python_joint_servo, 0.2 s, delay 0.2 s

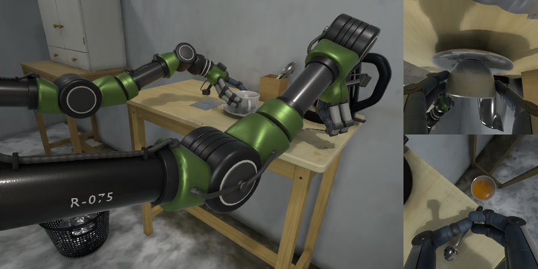R joints 14 69 57 -154 91 -55, 820 -372 786, 19 -19 -96, -71 -70 0, 0, tips 0 -6 129, 12 5 130, -12 7 131. L joints -10 71 38 33 -50 -146, 876 -74 800, 13 -84 -53, 99 15 0, 80, tips 0 49 145, 12 -45 147, -12 -49 147. Torso joints 194. Camera 181 -494 1030, 69 59 -42, 65 -76 2
right.servo_j([0.239, 1.198, 1.002, -2.692, 1.586, -0.964])
right.gripper.move(0.000)
right.move_thumb(0.000, -0.006, 0.129)
right.move_index(0.012, 0.005, 0.130)
right.move_middle(-0.012, 0.007, 0.131)
left.servo_j([-0.168, 1.236, 0.660, 0.575, -0.870, -2.550])
left.gripper.move(0.080)
left.move_thumb(0.000, 0.049, 0.145)
left.move_index(0.012, -0.045, 0.147)
left.move_middle(-0.012, -0.049, 0.147)
torso.move(0.194)

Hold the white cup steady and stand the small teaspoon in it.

right.servo_j([0.239, 1.261, 0.970, -2.691, 1.614, -0.950])
right.move_thumb(0.000, -0.005, 0.128)
right.move_index(0.012, 0.004, 0.129)
right.move_middle(-0.012, 0.005, 0.130)
left.servo_j([-0.168, 1.236, 0.661, 0.575, -0.870, -2.550])
left.gripper.move(0.065)
left.move_thumb(0.000, 0.043, 0.146)
left.move_index(0.012, -0.039, 0.147)
left.move_middle(-0.012, -0.045, 0.147)
